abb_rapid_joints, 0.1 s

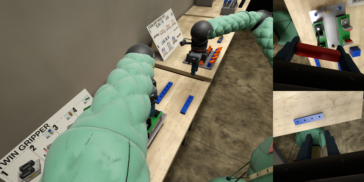R joints 112 65 -88 132 -67 100 -110, 524 -271 219, -1 1 -100, -1 -100 -1, 28. L joints 146 34 -125 118 -49 74 125, 601 94 281, 0 0 -100, 88 -47 1, 83. Torso joints 481. Base. Camera 376 408 738, 45 -56 -70, -83 -54 -11
T_ROB_R: MoveAbsJ [112.1,64.9,-87.5,132.2,-67.4,99.7,-109.7], vmax, fine, tool0;
T_ROB_R: g_MoveTo 27.8;
T_ROB_L: MoveAbsJ [146.5,33.9,-125.5,117.9,-48.9,73.5,125.3], vmax, fine, tool0;
T_ROB_L: g_MoveTo 83.1;
Set_torso [480.5];
Set_base [0.0,0.0,0.0];

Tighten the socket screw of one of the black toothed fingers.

T_ROB_R: MoveAbsJ [112.1,64.8,-87.6,132.2,-67.4,99.7,-109.6], vmax, fine, tool0;
T_ROB_L: MoveAbsJ [148.1,32.8,-127.6,117.9,-47.6,72.3,135.5], vmax, fine, tool0;
T_ROB_L: g_MoveTo 60.1;
